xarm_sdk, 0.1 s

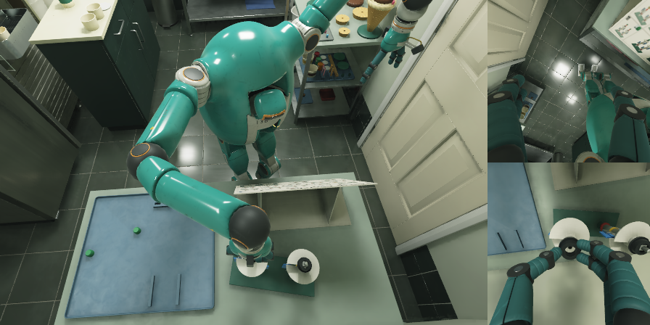R 527 -359 273, 0 0 -100, 58 82 0, 21, tips 0 -19 145, 12 20 146, -12 19 146. L 300 321 360, 0 0 -100, 0 -100 0, 126, tips 0 75 145, 12 -74 147, -12 -74 147. Base. Camera 636 -428 939, -44 26 -86, 56 83 -3
right.set_servo_cartesian([526.9, -358.5, 272.5, 180.0, 0.0, 144.8])
right.set_gripper_position(141)
right.move_thumb(0.0, -18.6, 144.9)
right.move_index(11.5, 19.9, 146.0)
right.move_middle(-11.5, 19.0, 146.1)
left.set_servo_cartesian([300.0, 320.7, 360.1, 179.9, -0.2, -0.2])
left.set_gripper_position(850)
left.move_thumb(0.0, 75.1, 145.5)
left.move_index(11.5, -74.1, 146.5)
left.move_middle(-11.5, -74.1, 146.5)
base.move(0.0, 0.0, 0.0)

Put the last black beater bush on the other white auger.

right.set_servo_cartesian([526.9, -358.6, 268.5, 180.0, 0.0, 144.8])
right.set_gripper_position(42)
right.move_thumb(0.0, -8.3, 140.8)
right.move_index(11.5, 11.5, 143.3)
right.move_middle(-11.5, 10.8, 143.7)
base.move(0.1, 0.0, 0.0)
